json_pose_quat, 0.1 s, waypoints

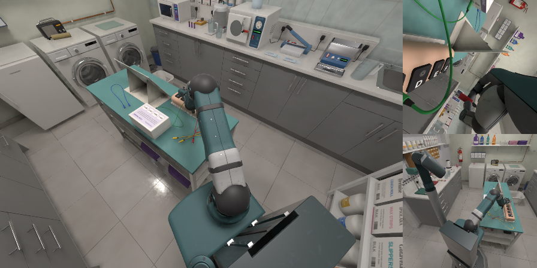R 786 -228 190, 58 -77 -25, 80 60 2, 0, tips 19 35 106, 19 55 107, 6 44 63. Base. Head -31 53. Camera 4 135 812, 52 -31 -80, -51 -86 0
{"arm": {"position": [0.786, -0.228, 0.190], "rotation": [0.551, 0.357, 0.704, -0.269], "gripper": 0.000, "thumb": [0.019, 0.035, 0.106], "index": [0.019, 0.055, 0.107], "middle": [0.006, 0.044, 0.063]}, "base": [0.000, 0.000, 0.000], "head": [-0.537, 0.926]}

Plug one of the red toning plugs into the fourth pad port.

{"arm": {"position": [0.787, -0.228, 0.168], "rotation": [0.552, 0.357, 0.703, -0.272], "gripper": 0.001, "thumb": [0.021, 0.050, 0.098], "index": [0.022, 0.042, 0.099], "middle": [0.006, 0.045, 0.064]}, "head": [-0.528, 0.928]}
